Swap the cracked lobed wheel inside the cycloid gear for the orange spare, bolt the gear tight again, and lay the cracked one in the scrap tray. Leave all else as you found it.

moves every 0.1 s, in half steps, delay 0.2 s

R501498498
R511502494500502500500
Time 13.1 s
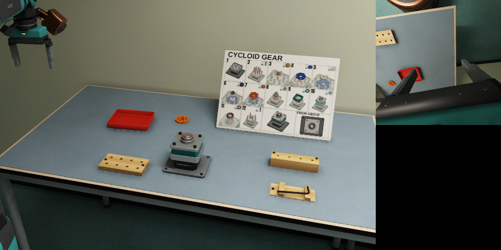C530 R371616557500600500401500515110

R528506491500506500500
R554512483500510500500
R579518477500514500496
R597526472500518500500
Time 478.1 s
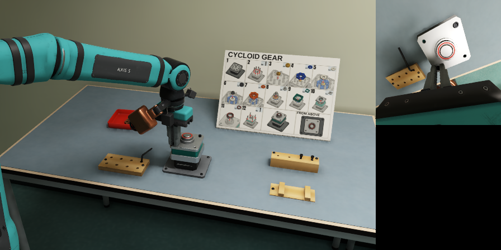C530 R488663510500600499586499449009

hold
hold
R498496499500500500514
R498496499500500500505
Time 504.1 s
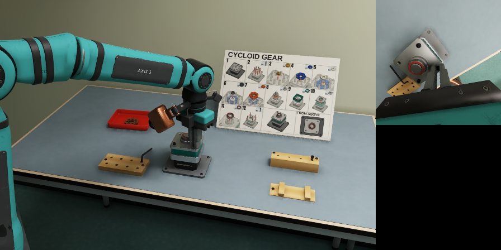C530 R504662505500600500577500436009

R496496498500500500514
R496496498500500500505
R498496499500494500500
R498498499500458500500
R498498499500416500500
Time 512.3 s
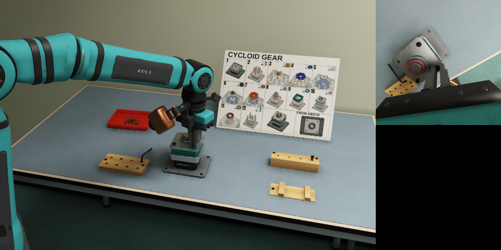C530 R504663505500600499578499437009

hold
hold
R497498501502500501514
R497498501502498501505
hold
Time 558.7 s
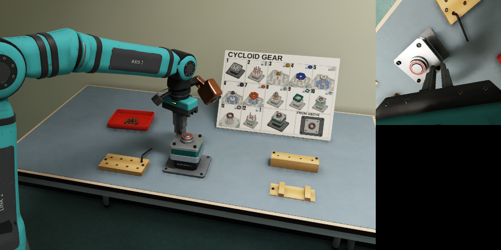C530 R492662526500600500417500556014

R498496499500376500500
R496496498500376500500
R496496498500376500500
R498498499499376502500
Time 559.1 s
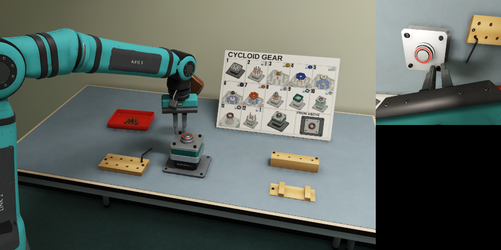C530 R492662526500600500401500486014

R498498499499376502500
R498498499499376502500
R499498497502376501500
R499498497502374501500
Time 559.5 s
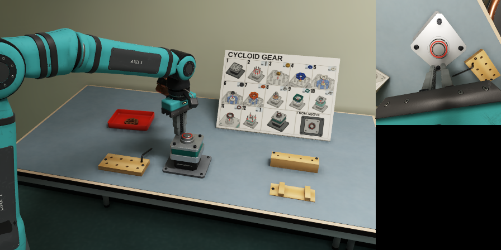C530 R492662526500600500436500423014

R499498497500374500500
R498498499500376500500
R498496499500382500500
R498496499500416500500
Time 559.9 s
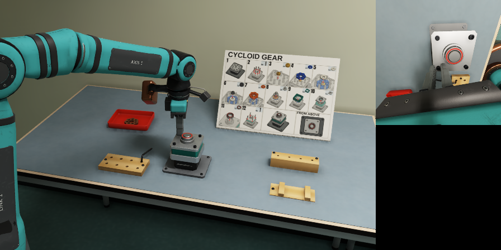C530 R492663526500600500504500400014

hold
hold
hold
hold
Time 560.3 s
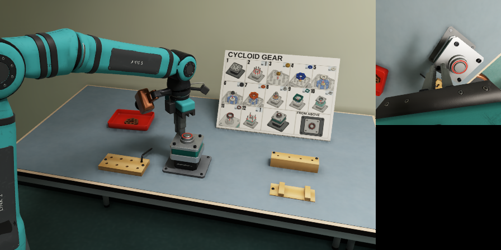C530 R492662526500600500555500416014

hold
R498498499500500500486
hold
hold
hold
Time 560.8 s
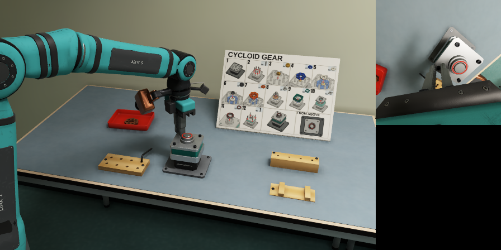C530 R492662526500600500556500417010

R498498499500524500500
R498498499500564500500
R498498499500602500500
R498498499500624500500
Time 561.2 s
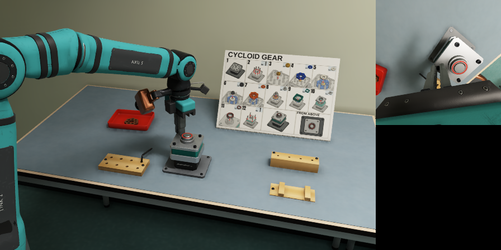C530 R492662526500600500554500416009

R497498501500630500500
R497498501501632498500
R497498501501632498500
R497498501501632498500
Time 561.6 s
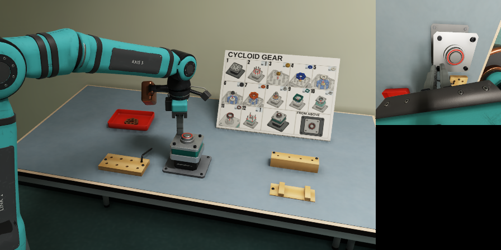C530 R492662526499600499491499400009

R497498501503632499500
R497498501503632499500
R497498501503632499500
R497498501501632498500
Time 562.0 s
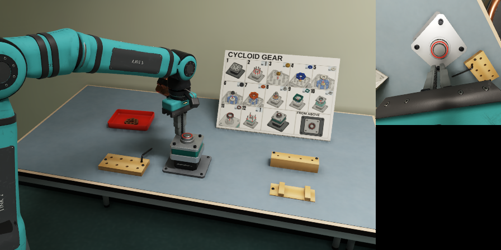C530 R492663526500600499424499435009

R498498499501632498500
R498498499501632498500
R496498498501632498500
R496498498501632498500
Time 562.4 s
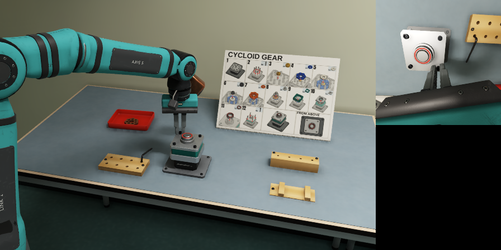C530 R492663526500600500400500507009

R498498499500632500500
R498500499500632500500
R498500499500632500500
R498500499500632500500
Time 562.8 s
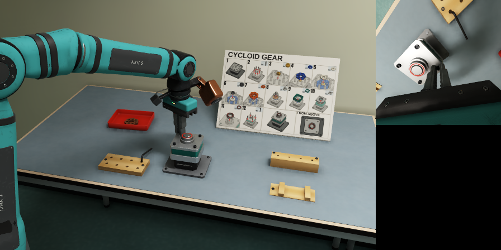C530 R492663526500600500434500575009

R498500499500632500500
R498500499500632500500
R498500499500632500500
R498500499500632500500
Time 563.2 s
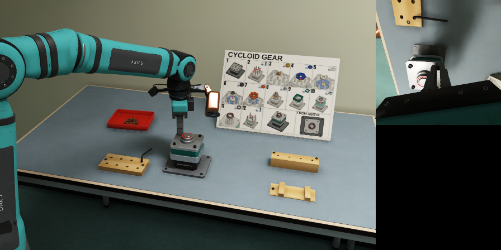C530 R492663526500600500506500600009

R498500499500632500500
R498500499499632502500
R498500499499632502500
R498500499500632500500
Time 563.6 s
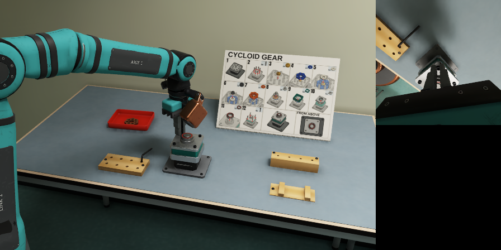C530 R492663526501600500575500567009

R498500499500632500500
R498500499500632500500
R497500501502610501500
R497500501502568501500
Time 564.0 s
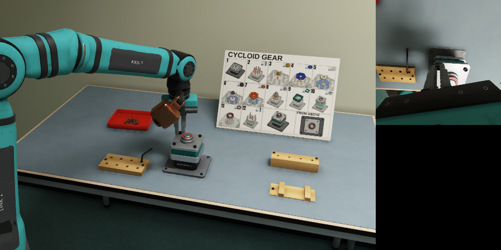C530 R492663526500600500600500495009

hold
hold
hold
hold
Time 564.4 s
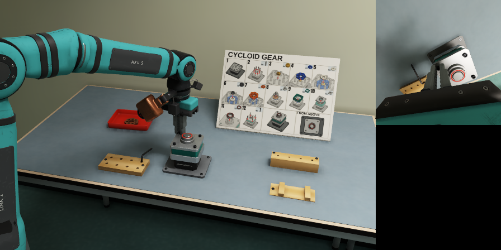C530 R492663526500600500586500449009

R498498499500500500514
R498498499500500500505
hold
hold
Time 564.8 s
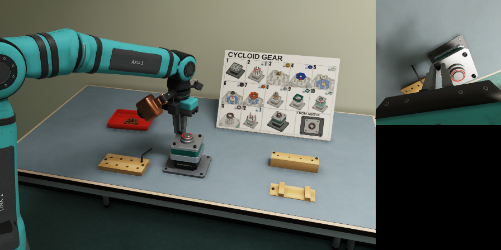C530 R492663526500600499585500448021

hold
hold
R498498499500456500500
R498498499500412500500
R498498499500380500500
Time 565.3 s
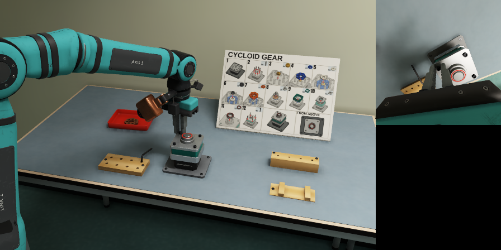C530 R492663526500600499586500449014

R498496499500370500500
R496496498501368498500
R496496498501368498500
R496498498500368500500
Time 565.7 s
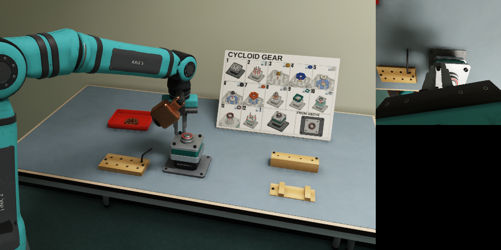C530 R492663526500600499599500513014

R498498499500368500500
R498498499500368500500
R498498499500368500500
R498496499501368498500
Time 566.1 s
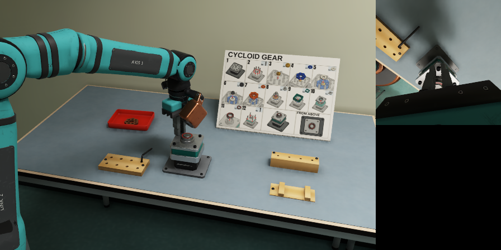C530 R492663526500600500561501579014

R498498499503368499500
R499496497502368501500
R497496497500368500500
R498496499500368500500
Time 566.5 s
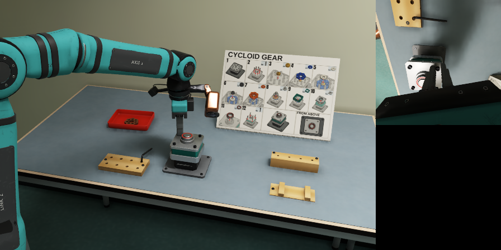C530 R492663526500600500488500599014

R496498498501368498500
R498498499502368501500
R499498497502368501500
R499496497502368501500
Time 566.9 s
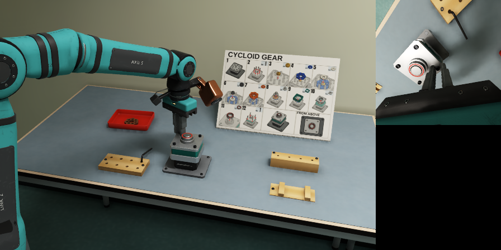C530 R492663526500600499422500562014

R499496497500368500500
R498496499500368500500
R498496499500368500500
R499498497502368501500
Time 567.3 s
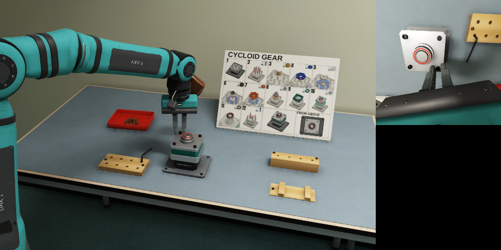C530 R492663526500600500401500489014

R499496497502368501500
R499496497500368500500
R498496499500368500500
R498496499500368500500
